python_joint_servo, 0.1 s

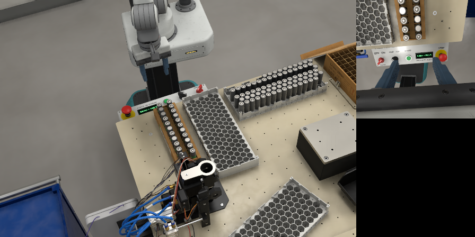R joints 8 6 121 0 54 -16, 453 -57 183, 0 0 -100, 13 -99 0, 62. Torso joints 430. Camera 1484 -107 1144, -65 6 -76, 21 97 -9
arm.servo_j([0.143, 0.097, 2.106, -0.004, 0.942, -0.271])
arm.gripper.move(0.062)
torso.move(0.430)

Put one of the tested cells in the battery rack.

arm.servo_j([0.140, 0.099, 2.105, 0.006, 0.938, -0.283])
arm.gripper.move(0.065)
